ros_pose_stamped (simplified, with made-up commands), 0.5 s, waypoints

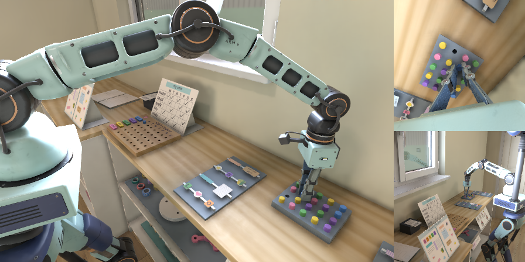R 677 -139 802, 1 0 -100, 47 88 0, 14. Base. Camera 204 -481 1281, 33 82 -48, 92 -38 -2
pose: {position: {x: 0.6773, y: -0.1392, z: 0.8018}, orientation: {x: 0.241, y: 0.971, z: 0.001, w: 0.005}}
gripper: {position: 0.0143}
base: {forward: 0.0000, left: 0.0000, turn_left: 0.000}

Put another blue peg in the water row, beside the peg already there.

pose: {position: {x: 0.6770, y: -0.1389, z: 0.8436}, orientation: {x: 0.241, y: 0.971, z: 0.001, w: 0.005}}
gripper: {position: 0.0083}
base: {forward: -0.0001, left: 0.0001, turn_left: 0.000}
